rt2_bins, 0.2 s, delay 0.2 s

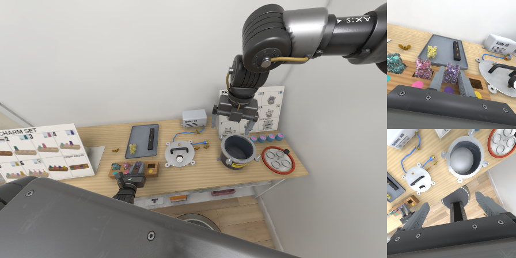R 455 -34 1134, 0 0 -100, 0 -100 0, 110. L 337 375 840, 90 27 -33, 29 -96 1, 33. Base. Camera 124 19 1493, 62 16 -77, 25 -97 0

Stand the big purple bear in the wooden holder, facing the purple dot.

0 128 128 128 128 128 128 0 128 128 128 128 128 128 153 128 128 128
